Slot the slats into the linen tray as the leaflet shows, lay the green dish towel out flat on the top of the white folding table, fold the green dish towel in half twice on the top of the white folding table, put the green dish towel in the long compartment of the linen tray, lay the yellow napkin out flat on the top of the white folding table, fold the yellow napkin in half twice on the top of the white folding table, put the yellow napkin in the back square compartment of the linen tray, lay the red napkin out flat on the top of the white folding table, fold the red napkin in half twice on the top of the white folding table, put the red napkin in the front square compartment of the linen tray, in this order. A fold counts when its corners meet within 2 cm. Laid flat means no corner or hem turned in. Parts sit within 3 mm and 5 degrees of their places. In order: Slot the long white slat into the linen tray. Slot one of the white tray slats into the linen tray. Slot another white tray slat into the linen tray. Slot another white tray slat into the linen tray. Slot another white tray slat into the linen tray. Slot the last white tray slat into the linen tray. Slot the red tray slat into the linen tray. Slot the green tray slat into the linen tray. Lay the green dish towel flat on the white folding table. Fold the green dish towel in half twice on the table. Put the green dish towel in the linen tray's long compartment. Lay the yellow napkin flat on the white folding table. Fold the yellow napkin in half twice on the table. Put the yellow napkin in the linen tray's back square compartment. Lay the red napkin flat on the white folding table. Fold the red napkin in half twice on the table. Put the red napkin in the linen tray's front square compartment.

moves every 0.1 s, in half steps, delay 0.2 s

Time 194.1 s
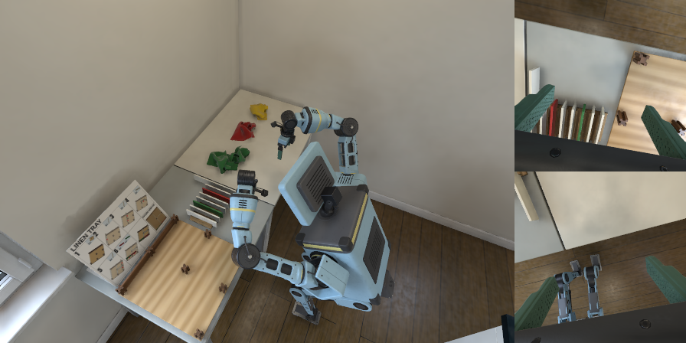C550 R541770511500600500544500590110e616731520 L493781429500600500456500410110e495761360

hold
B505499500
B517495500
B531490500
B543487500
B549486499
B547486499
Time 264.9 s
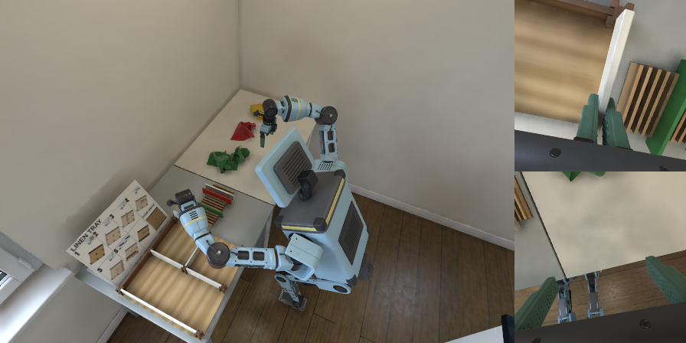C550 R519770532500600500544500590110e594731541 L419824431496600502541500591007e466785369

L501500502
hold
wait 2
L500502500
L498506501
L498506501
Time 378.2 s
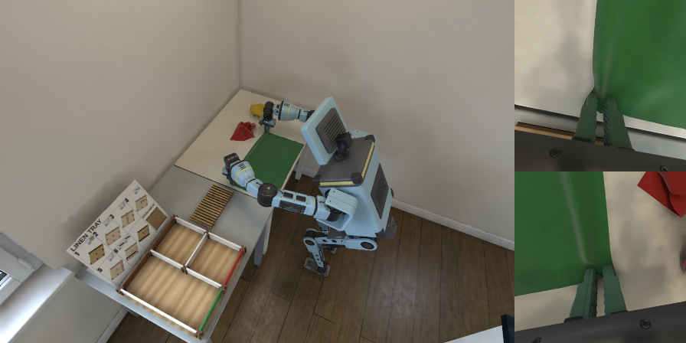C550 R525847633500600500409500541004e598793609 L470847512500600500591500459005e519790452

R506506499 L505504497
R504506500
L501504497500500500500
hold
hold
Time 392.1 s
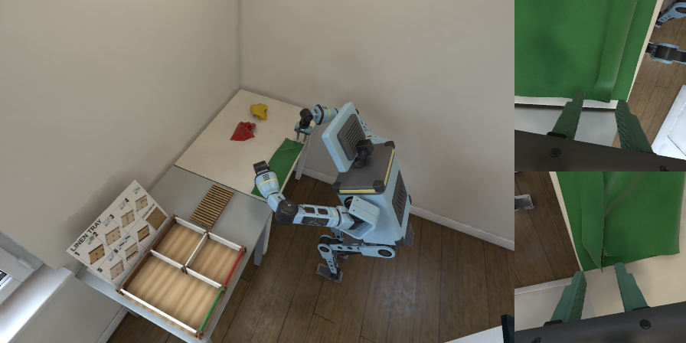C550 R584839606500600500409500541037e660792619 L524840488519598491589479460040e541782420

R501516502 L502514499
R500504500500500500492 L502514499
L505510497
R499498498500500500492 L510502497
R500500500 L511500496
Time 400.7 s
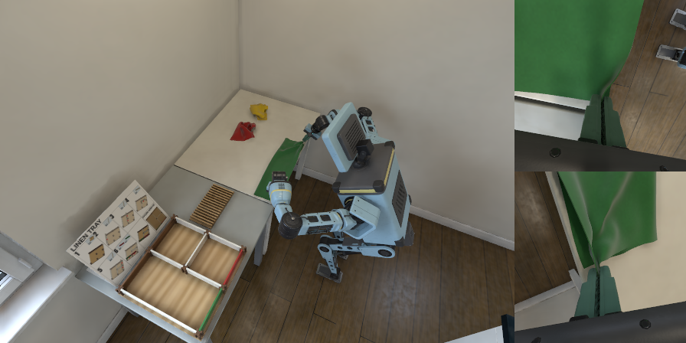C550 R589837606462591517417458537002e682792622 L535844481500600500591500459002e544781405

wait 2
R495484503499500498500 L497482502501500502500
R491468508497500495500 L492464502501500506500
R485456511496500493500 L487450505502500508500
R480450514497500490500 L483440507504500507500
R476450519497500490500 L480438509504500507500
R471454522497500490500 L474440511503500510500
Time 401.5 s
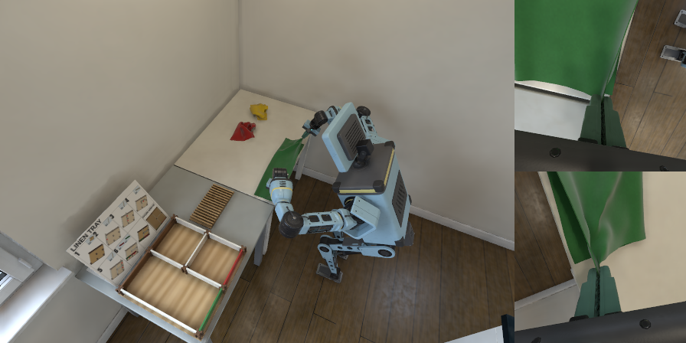C550 R586828608467593515415464538002e677790622 L532834482495600502591505459002e545777404

R466458522496500489500 L466444513503500510500e505472509
R464460521494500490500 L461446516503500510500
R459466521494500490500 L457452521505500509500
R456470523497500490500 L453458523505500509500
R454478524497500490500 L449468523502500508500
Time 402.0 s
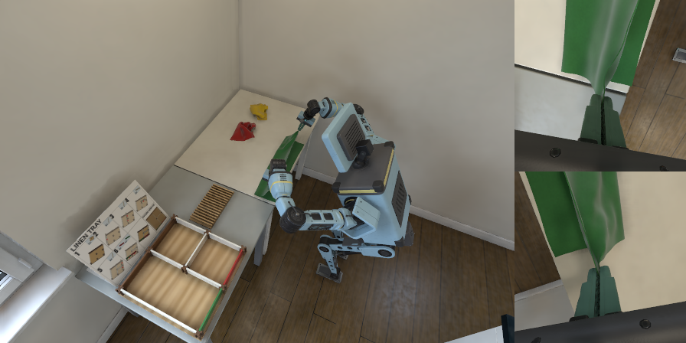C550 R576817614476597510412474539002e662785620 L523818486487599506590514459002e546770408

R455484526497502490500 L446476522
R462488522498502492500 L454484520
R471490517500500496500 L465490516
R484494509 L482494508
L494498501
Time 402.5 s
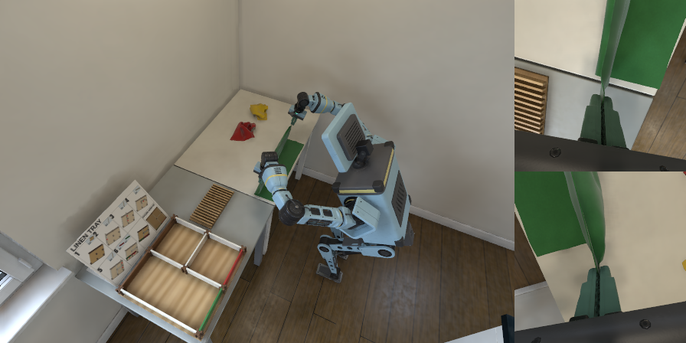C550 R565812620484599507410483540002e647782614 L510812492484599507590517459002e545769416

hold
L500500500
hold
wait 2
R486500508 L485500506
R471500514 L471500514
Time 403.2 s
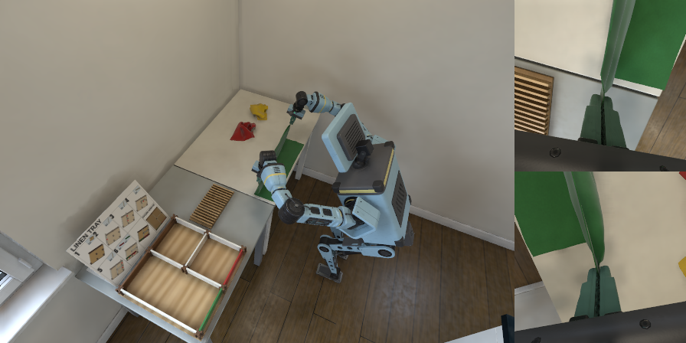C550 R564812620484598508410482540002e647781614 L509812492484598507590518459002e545769417

R475514512 L468508516
R491528505 L476518514
R511534496501500502500e523512512 L502528503501500502500e498506497
R527534487502500503500 L525534492502500503500
R537532483501500506500 L537532483503500505500
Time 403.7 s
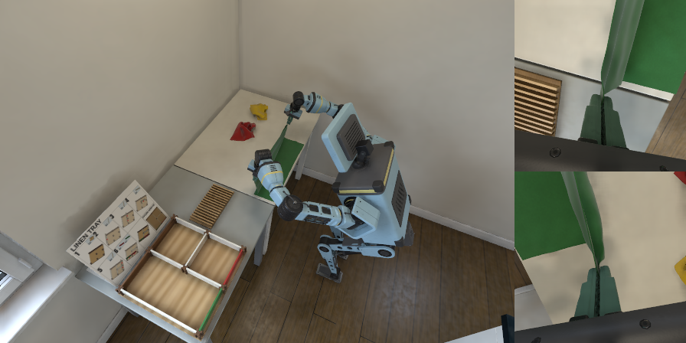C550 R560816622484598507410483540002e644783613 L503815495484598507590517459002e544770421

R538530482502500508500 L540532481503500505500
R537530481502500508500 L542532480504500507500
R536530479503500505500 L541532479504500507500
R537532481503500505500 L539532480503500505500
R538532482502500508500 L538534482504500507500
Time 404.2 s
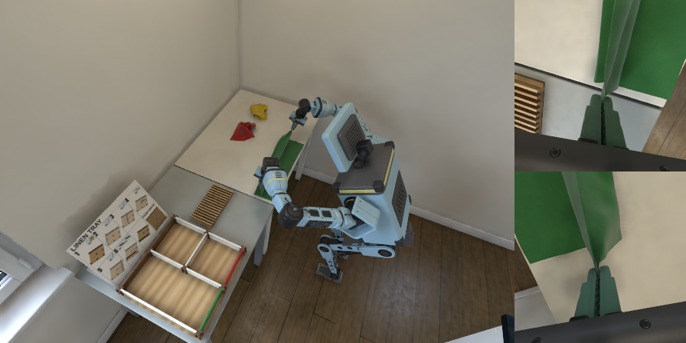C550 R570825618478597510411476540002e659788619 L514824491478597510588524460002e544773409

R537534483503500510500 L538534485503500510500e506504471
R536534482505500513500e555510507 L535534484504500511500
R534534483505500513500 L534534483505500513500
R532532484505500513500 L534534483507500512500
R532536484504498511500 L534538483507500512500
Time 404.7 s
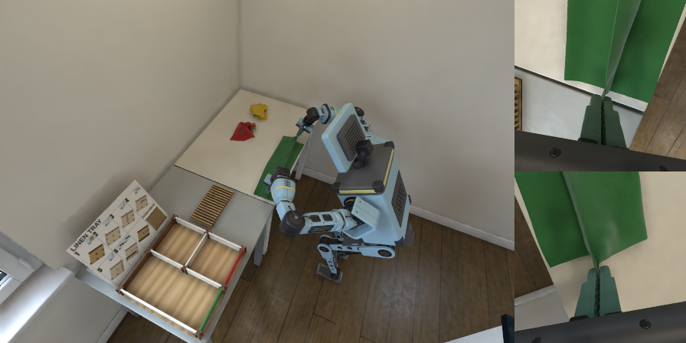C550 R580834613469594514414465538002e674792622 L524833486469594513586534461002e546776401

R531534486504498511500 L530536485505500513500
R527530487506500510500 L528530488504500511500
R522522490505500509500 L523524491505500509500
R510512494 L513514495503500505500
R503504498
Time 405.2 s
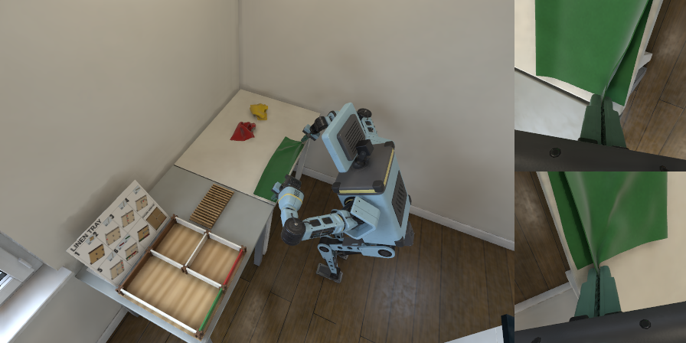C550 R589843609458589519419454536002e686796622 L533842482459589519581545463002e547781396

hold
hold
R500496500500500500510 L500498500500500500514
R500494500500500500522 L500496500500500500522
R500494500 L500496500
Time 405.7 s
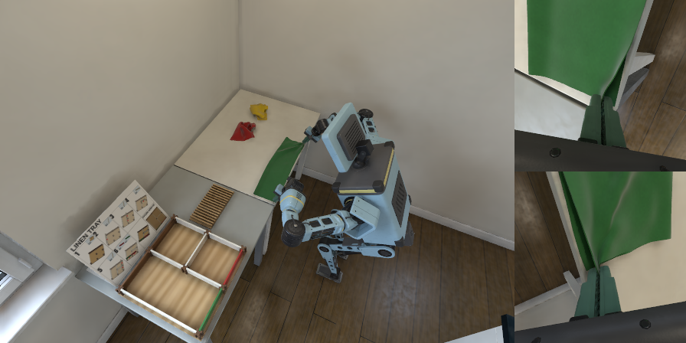C550 R589844608458589519419453536005e686796621 L534843482457588519581547464004e547781396

R500494500500500500504 L500494500500500500504
R500494500 L500494500
R500492500 L500492500
R503482501 L502482499
R502470499 L502470499
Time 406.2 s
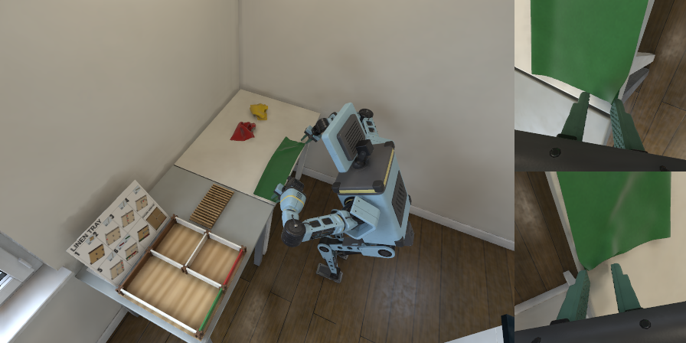C550 R589842608458588519419453536028e686795622 L534842482457588519581547464028e547781396

R500458500499500498500 L502460503498500497500
R498452501496500493508 L501452509496500493509
R491452505493500483500 L498450520493500483500
R486454508489500477510 L495452526489500477509e496464544
R483456510488500475500e437472500 L494456529488500475500
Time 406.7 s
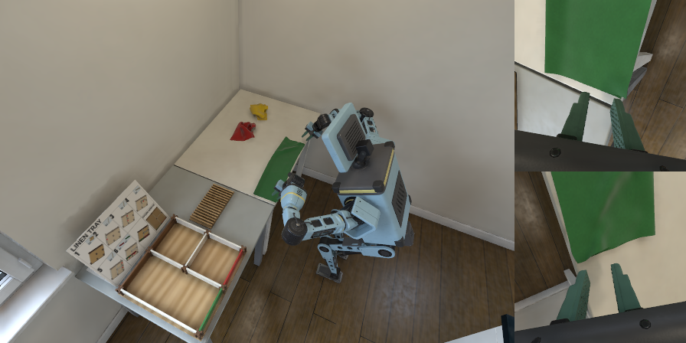C550 R590832608461590517417457537036e682792622 L534832483461590518582543463037e547775398

R484458509489500474503 L495458526488500475503
R487462505492500479500 L496466521491500480500
R491474505494500485500 L497474515494500485500
R496486505 L499488510
R498496501499500498500 L500496504
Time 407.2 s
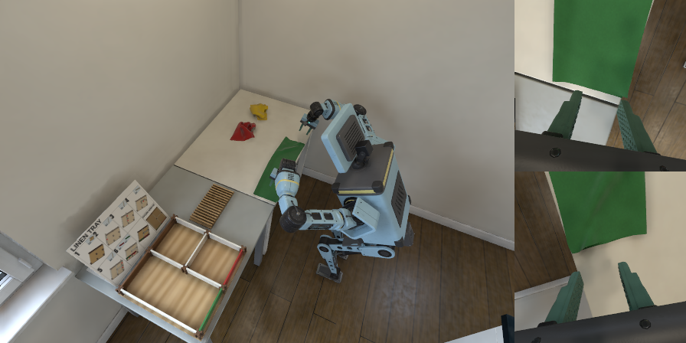C550 R585821610482598508410480539045e668786621 L533821490482598508589520460045e546769409

hold
hold
hold
hold
L497500499
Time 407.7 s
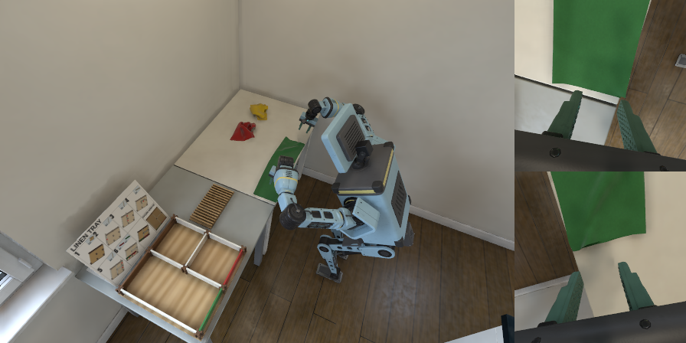C550 R585820611484598507410482540045e667786621 L533819491484598507590518459045e546769410

R499502503
hold
R500500500
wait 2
R494502501499500498500 L513502514499508498503
R490504503 L528504528497520499500
R489506504499500498500 L539504540495528499496
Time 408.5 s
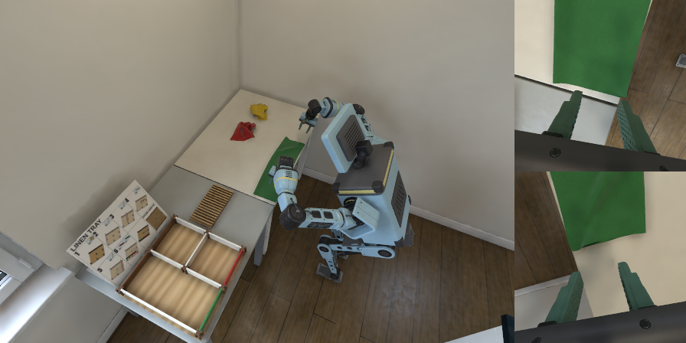C550 R585820611484598507410483540045e666786620 L533819491484598507589518459045e545769411

R487506505499500498503 L545502545495532499494
R485506506498500497500 L549504548495536499500
R483508507500500496496 L552504549495536499500
R482508508500500496500 L552504549495536499500e503492556
R480508509498500497500 L551504547495536499497
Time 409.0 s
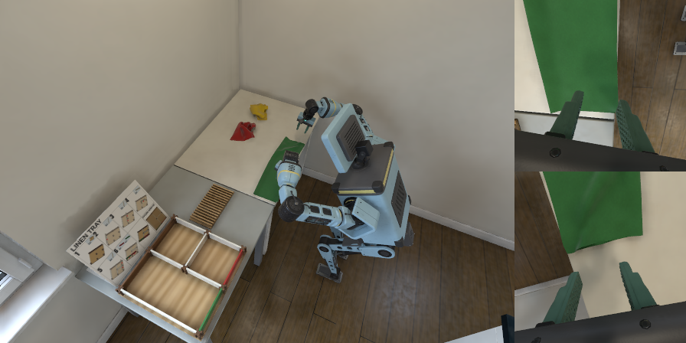C550 R581821612487599506409486540048e662786620 L544821503487599507574514434042e544769424

R477508509498500497500 L552504546495536499507
R476510510498500497500 L552506546494536497500
R474510511498500497500 L551508547495536499500
R472512512498500497503 L551508544495536499500
R472512512499500494500 L550508542496536498500e513500555
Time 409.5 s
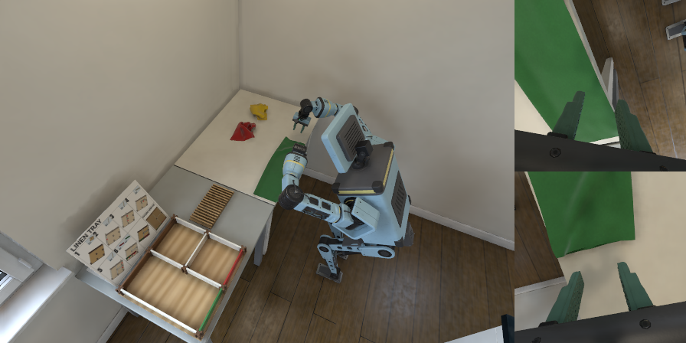C550 R575824615491600504409490540044e654787618 L558822516491599504547508412039e546768440

R474512511499500494494 L550508542498536497497
R476510510498500497500 L549510541498536497507
R477510509498500497500 L549510541496536498500
R479508508 L548512542496536498500
R481508507499500498500 L548512542498536497500
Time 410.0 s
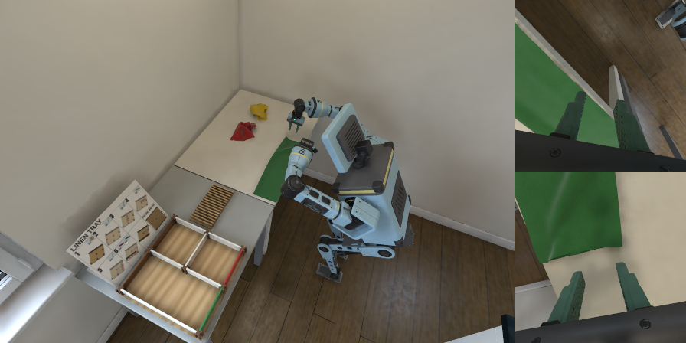C550 R568827618496600502409495540041e645787614 L572824528495600503513504401036e550770455

R483508507498500497500 L548512539498536497500
R485508506500500496500 L550512538498536497500
R487506505 L550512538498536497503
R489504504499500498500 L548510539498534497500
R491502505 L541508534499530498497
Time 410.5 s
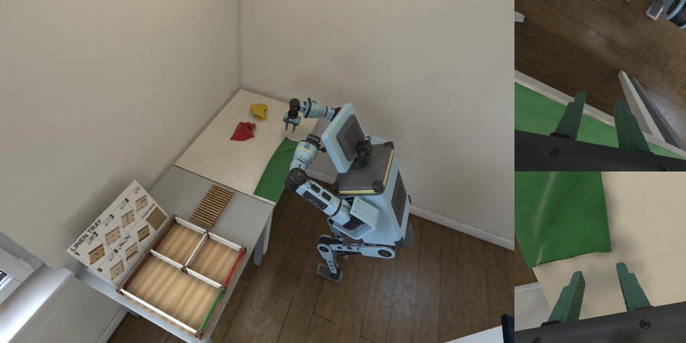C550 R563829619499600501409499540041e639788611 L586828539499600502479501402036e556774469

R491502505 L530506524499522498500
R495502503 L517502513500512500500
R497502499 L505500504500504500500
hold
hold
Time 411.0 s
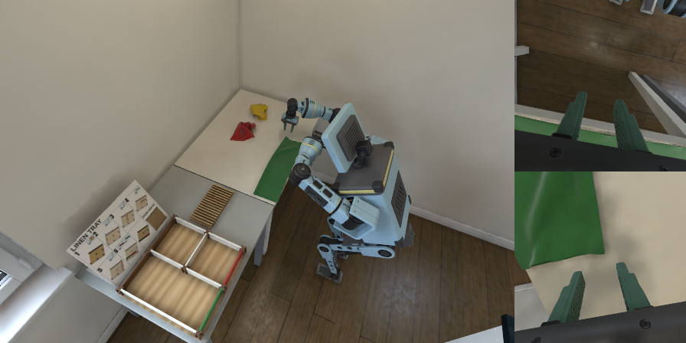C550 R561830621500600500409500540041e636788610 L594829546500600500459500409034e560776476

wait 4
R500498500
hold
hold
R500500500499500498500
hold
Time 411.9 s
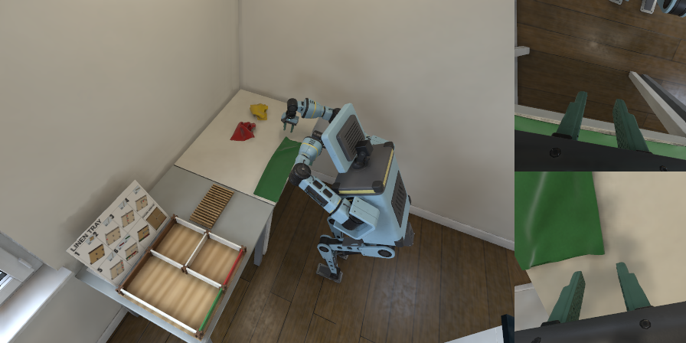C550 R561830620500600500409500540041e636788610 L594829546500600500459500409034e560776476

R499500498
hold
R501500497 B501499500
R501500495 B502497500
R500502493 B502496500
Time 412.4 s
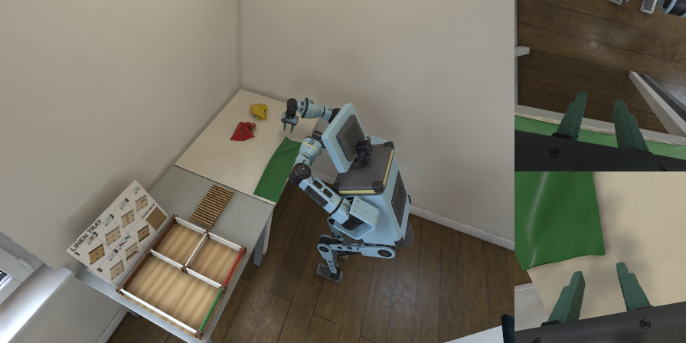C550 R561830620500600500409500540041e636788610 L594829546500600500459500409034e560776476

R499502491 B502495500
R500500488 B503495500
R501498486 B503494500
R500500484e505494501 B504493500
R501500481 B504492500
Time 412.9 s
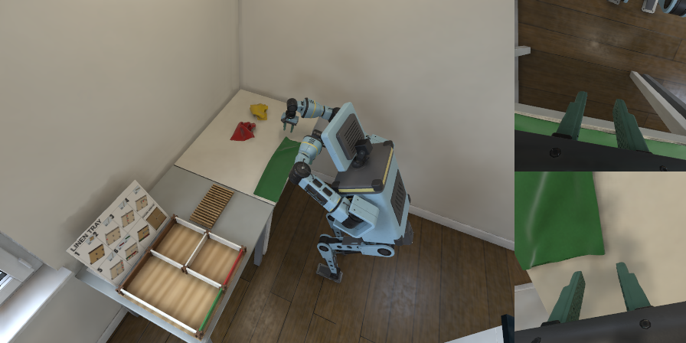C550 R561830620500600500409500541041e636788613 L594829549500600500459500409034e560776480

R500500479 B505491500
R499502478500500500500 B505490500
R499500478 B505490500
R500500477 B506489500
R501500474 B506488500
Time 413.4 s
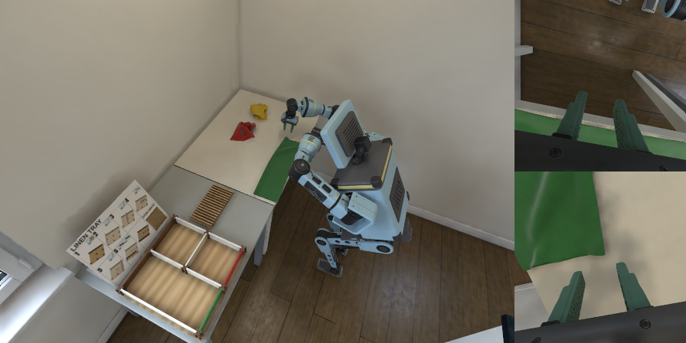C550 R560830620500600500409500540041e637787619 L594829554500600500459500409034e560776485

R500502472 B507488500
R502500471 B507487500
R501498469 B507487500
R501500469 B507486500
R500500468 B507486500
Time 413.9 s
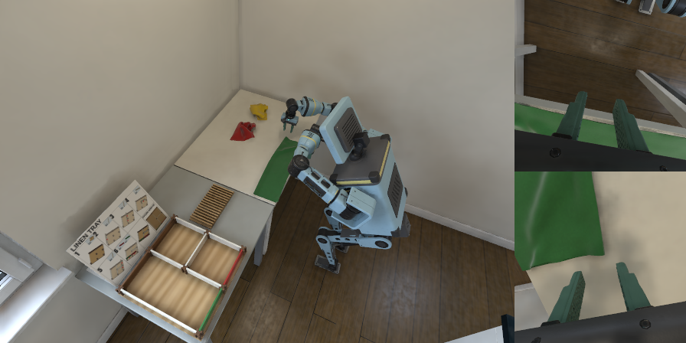C550 R560830620500600500409500540041e636788627 L593829562500600500459500409034e560776493

R500500468 B508486500
R500500468 B508485500
R500500468e496494498 B508485500
R501500467 Le502492499 B507485500
R500500465 B507485499
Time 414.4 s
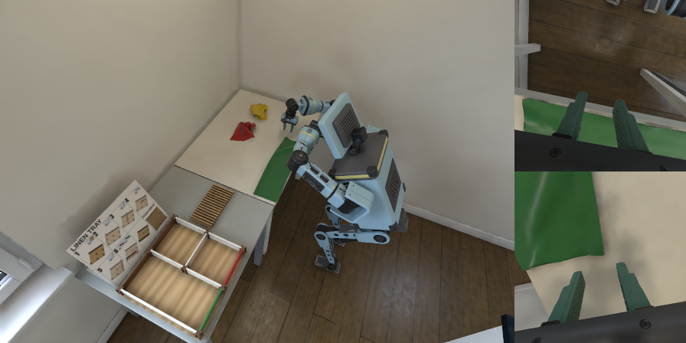C550 R560830620500600500409500541041e635788635 L593829571500600500459500409034e559776502

R500500465 B508485499
R501500469 B508486500
R498500469 B508486500
R500500468 B508486500
R502500468 B507486500
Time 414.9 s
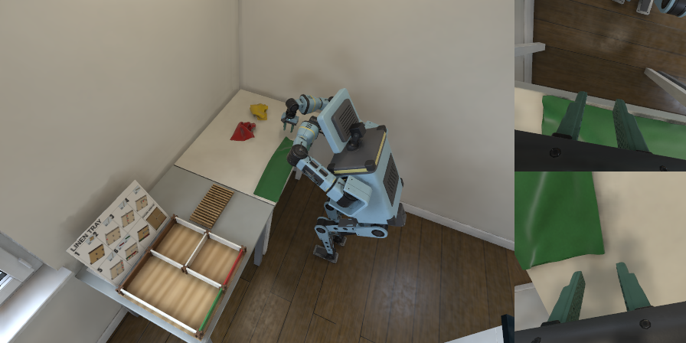C550 R561830621500600500409500541041e633787643 L593829580500600500459500409034e559775512

R501500469 B507486500
R499500470 B507487500
R500500472 B507488500
R500500472 B506488500
R501500474 B506488500
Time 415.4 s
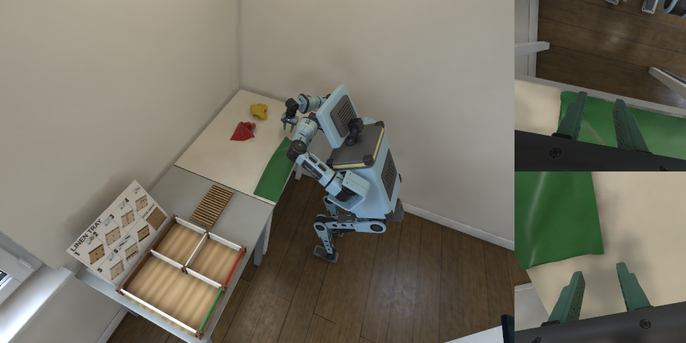C550 R560830621500600500409500541041e630788650 L593829589500600500459500409034e559775520

R500500477 B505489500
R500500479 B505490500
R501500478 B505491500
R500500479 B505492500
R499500482e495492496 B504493500
